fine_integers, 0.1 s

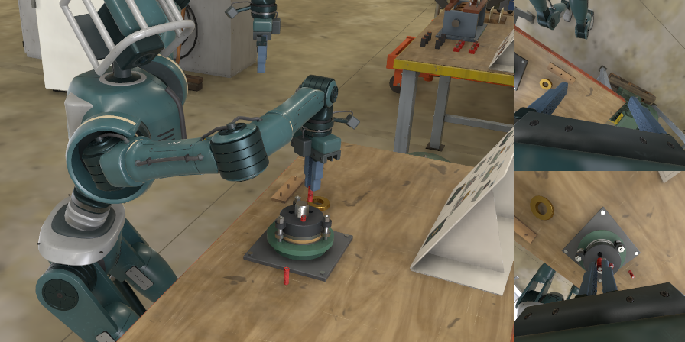R 452 -107 159, -1 0 -100, 61 -79 0, 10. L 325 328 295, 0 0 -100, 0 100 0, 110. Base. Camera 371 -1418 822, -3 90 -44, 100 4 2
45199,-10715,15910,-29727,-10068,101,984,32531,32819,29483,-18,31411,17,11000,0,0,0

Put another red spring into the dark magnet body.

45354,-10627,14203,-29730,-10060,57,0,32550,32811,29453,-19,31413,3,11000,0,-2,0
